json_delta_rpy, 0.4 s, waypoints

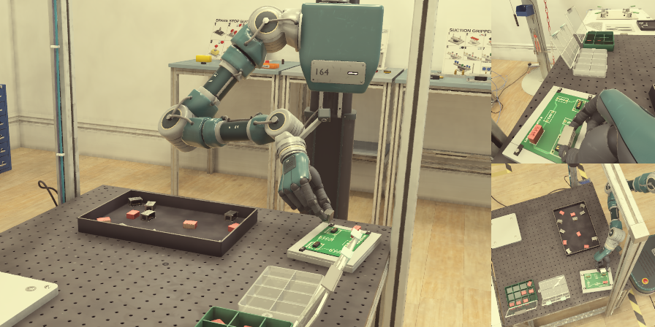R 459 23 801, 15 61 -78, 97 -24 0, 12, tips 16 28 124, 15 65 125, 7 45 63, -10 42 56, -22 41 51. Base. Camera 1631 69 1205, -95 -17 -26, -19 98 3

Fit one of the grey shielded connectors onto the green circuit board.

{"arm": {"position": {"x": 0.9, "y": 14.7, "z": -7.5}, "rotation": {"roll": 4.8, "pitch": -1.1, "yaw": -4.5}, "grip": 0.00, "thumb": {"thumb_x": 3.0, "thumb_y": 38.0, "thumb_z": -18.0}, "index": {"index_x": 8.0, "index_y": -39.0, "index_z": -20.0}, "middle": {"middle_x": 0.0, "middle_y": 1.0, "middle_z": -1.0}, "ring": {"ring_x": -0.1, "ring_y": 0.2, "ring_z": -0.4}, "little": {"little_x": 0.4, "little_y": -0.1, "little_z": 0.3}}, "base": {"forward": 0.1, "left": 0.0, "turn_left": 0.0}}
